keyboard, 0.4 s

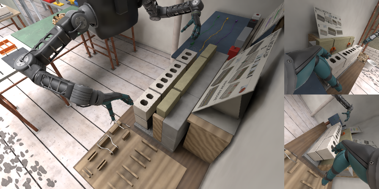R -143 658 439, 36 90 -26, 62 -2 78, 96, tips 15 -10 124, 21 103 125, 4 103 126, -12 104 122. L 280 632 1045, -61 70 -37, -44 9 89, 96, tips 15 12 123, 21 -106 124, 4 -106 125, -13 -107 122. Base. Camera 1672, -5 78 63, 100 6 0

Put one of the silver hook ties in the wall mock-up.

R> a51 f61 s25 i5 j6
